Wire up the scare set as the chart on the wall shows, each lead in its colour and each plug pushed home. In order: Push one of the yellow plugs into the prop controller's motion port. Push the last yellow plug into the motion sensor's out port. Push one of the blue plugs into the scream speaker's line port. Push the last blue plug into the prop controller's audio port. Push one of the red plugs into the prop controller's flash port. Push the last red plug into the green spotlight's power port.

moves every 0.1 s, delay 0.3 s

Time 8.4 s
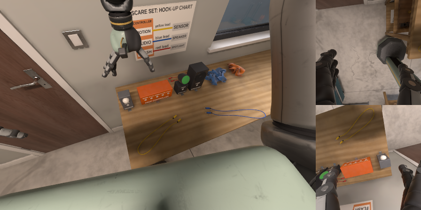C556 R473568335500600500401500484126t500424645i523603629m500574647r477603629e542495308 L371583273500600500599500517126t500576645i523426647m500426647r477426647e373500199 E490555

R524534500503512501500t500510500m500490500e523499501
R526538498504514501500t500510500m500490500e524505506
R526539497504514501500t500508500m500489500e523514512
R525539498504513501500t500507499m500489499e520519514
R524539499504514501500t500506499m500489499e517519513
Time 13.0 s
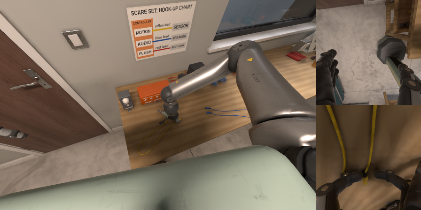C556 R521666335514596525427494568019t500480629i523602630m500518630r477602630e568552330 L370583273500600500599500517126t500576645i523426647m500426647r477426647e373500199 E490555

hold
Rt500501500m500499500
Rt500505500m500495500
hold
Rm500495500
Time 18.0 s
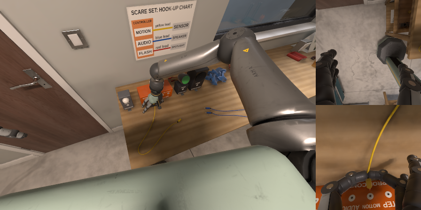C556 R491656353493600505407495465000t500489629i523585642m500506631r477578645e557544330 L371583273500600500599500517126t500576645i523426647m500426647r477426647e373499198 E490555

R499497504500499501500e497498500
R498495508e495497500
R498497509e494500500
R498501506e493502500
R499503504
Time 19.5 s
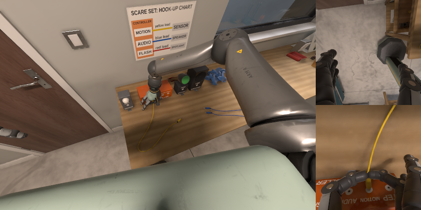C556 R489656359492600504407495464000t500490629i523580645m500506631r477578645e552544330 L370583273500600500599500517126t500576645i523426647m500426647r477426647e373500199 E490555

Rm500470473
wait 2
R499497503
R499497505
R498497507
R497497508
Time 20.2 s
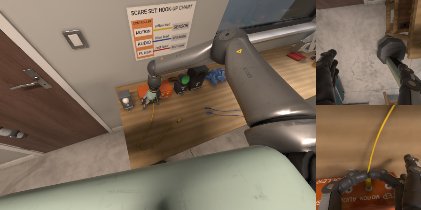C556 R489656359493600504407495464000t500490629i523580645m500506631r477578645e552544331 L370583273500600500599500517126t500576645i523426647m500426647r477426647e373500199 E490555

R497496509
R497497508
hold
R498496507
hold
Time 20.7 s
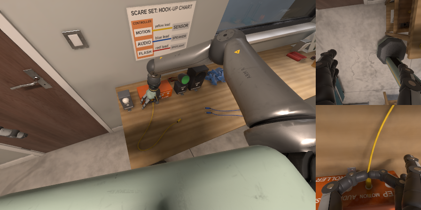C556 R488655361493600504407495464000t500490629i523580645m500506631r477578645e551544331 L370583273500600500599500517126t500576645i523426647m500426647r477426647e373500199 E490555

hold
R499496503
R500496500
R501496498
R501496496
hold
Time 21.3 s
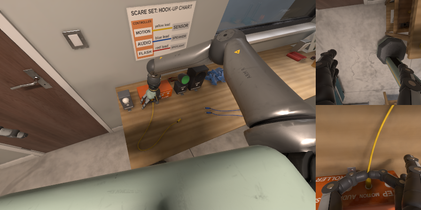C556 R488655361493600504407495464000t500490629i523580645m500506632r477578645e551544331 L370583273500600500599500517126t500576645i523426647m500426647r477426647e373500199 E490555

hold
hold
hold
R501498498i500501499
Rt500514489i500506496m500478481r500506497
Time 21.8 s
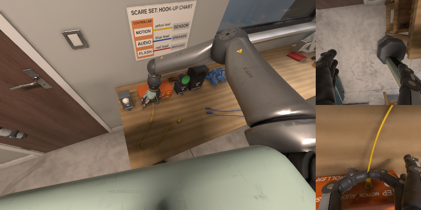C556 R488655360492600505407494464000t500490630i523580645m500506632r477578645e552544330 L371583272500600500599500517126t500576645i523426647m500426647r477426647e373500198 E490555

R501498498t500501497i500512493m500497493r500514492
R501498499t500491499i500514492m500511498r500521487
R500497499t500489500i500513491m500514499r500515490
R501496498t500489500i500510492m500514501r500510493
R505490494501504500500t500495500i500508493m500507501r500507495
R510485490501508500500i500506495m500501501
R516486486502513501500m500499500
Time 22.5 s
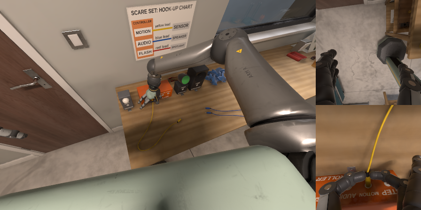C556 R488654360492600505407494464010t500484629i523594636m500513629r477596634e552544330 L370583273500600500599500517126t500576645i523426647m500426647r477426647e373500198 E490555

R520492483503516501500
R523497482503517501500e522497498
R523500482503518501500
R523501482503518501500
R522502482503518500500
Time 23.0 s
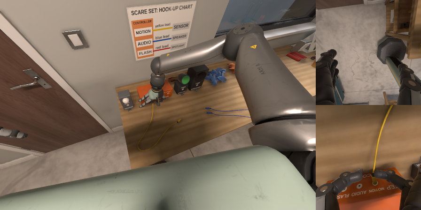C556 R494649355493599509402495481022t500479629i523603629m500519631r477601630e561541330 L371583273501600500599500517126t500576645i523426647m500426647r477426647e373500199 E490555

R523501482503518500500
R523500482503517500500
R523501482502517499500
R524501482502517499500e507499498
R523501482503518499500
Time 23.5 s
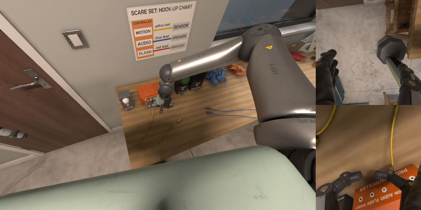C556 R506650345496598517401493514022t500479629i523603629m500519630r477601630e572541328 L370583273501600500599500517126t500576645i523426647m500426647r477426647e373500199 E490555

R523500482503518499500
R523501481503518499500
R523502481503518498500
R522503482502517498500
R520503483502516498500
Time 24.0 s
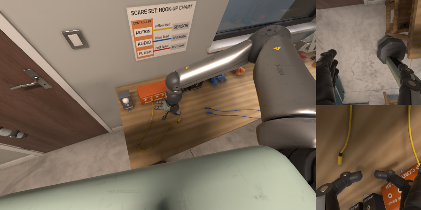C556 R518650336504597522411493546022t500479629i523603629m500519630r477601630e577541327 L370583273501600500599500517126t500576645i523426647m500426647r477426647e373500199 E490555

R517504487502514498500
R511505491502510499500
R506504495
R503501498500501499500
Re496496501
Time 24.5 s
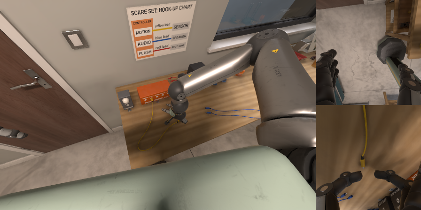C556 R528652327514596524429493570022t500479629i523603629m500519630r477601630e577544327 L370583273500600500599500517126t500576645i523426647m500426647r477426647e373500199 E490555

hold
hold
hold
hold
R500507499m500499500
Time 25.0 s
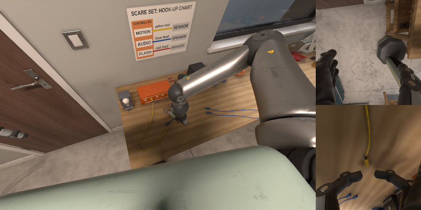C556 R530654326516596524432493573022t500479629i523603629m500519630r477601630e576544328 L370584273500600500599500517126t500576645i523426647m500426647r477426647e373500199 E490555

R499515499t500503499i500498502m500495498r500500499
R499520498t500501500i500499500m500499500r500501499
R500521497500500501500t500503499i500498502m500495498r500500499
R500517498t500500501i500501499m500501501r500504496
R501512499r500504496
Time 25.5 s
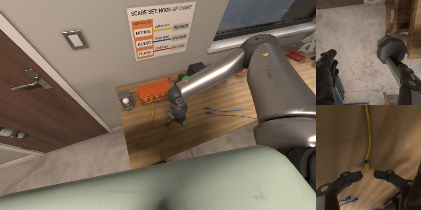C556 R529658326516596524432493573018t500480628i523602629m500516630r477600632e575547328 L370584273500600500599500517126t500576645i523426647m500426647r477426647e373500199 E490555

R501509500r500504496
R501509499
R501506499
R501503499
hold
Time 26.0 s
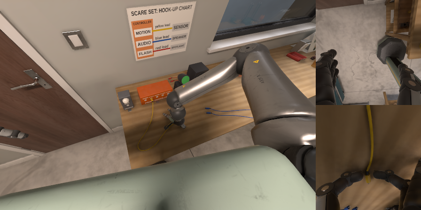C556 R529666326516596524432493573018t500481629i523601630m500517630r477599633e574553329 L370584273500600500599500517126t500576645i523426647m500426647r477426647e373500199 E490555

Rr500504496
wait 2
Rt500504500i500501499m500497500
Rt500505500m500495500r500505496
hold
R500500499500500500500t500504500m500495500
Rm500495500
Rt500503500m500495500
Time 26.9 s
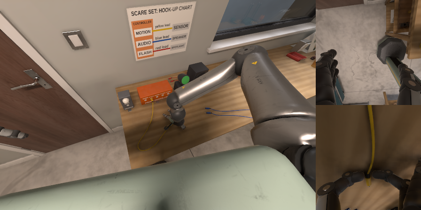C556 R529667326515596524432493573012t500484628i523601631m500514631r477599632e574555329 L370584273500600500599500517126t500576645i523426647m500426647r477426647e373500199 E490555

Rt500503500m500495500
Rt500504500m500495500
Rt500499501m500495500
R501500500t500498500m500497499
Rt500503498i500501499m500493496r500499500
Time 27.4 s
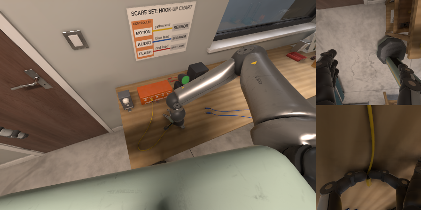C556 R529667325516596524432493573002t500488629i523601631m500508631r477602630e573555329 L370584273500600500599500517126t500576645i523426647m500426647r477426647e373500199 E490555

Ri500499500r500499501
Rr500499501
hold
Ri500501499r500499500
R500493499500498500500
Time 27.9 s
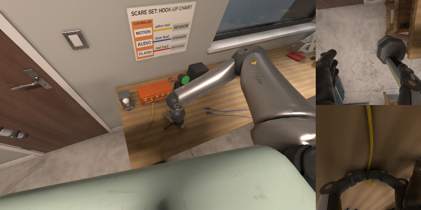C556 R529667325516596524432493573000t500488628i523599633m500506631r477599632e573555329 L370584273500600500599500517126t500576645i523426647m500426647r477426647e373500199 E490555

R498481499500496500500e500484500 Le500500502
R490471500499492500500i500502498r500498502
R479468501499486500500t500504498i500502499m500493495r500497503
R470473503499483500500t500505498i500501499r500495504
R462483505499482501500i500501499m500492495
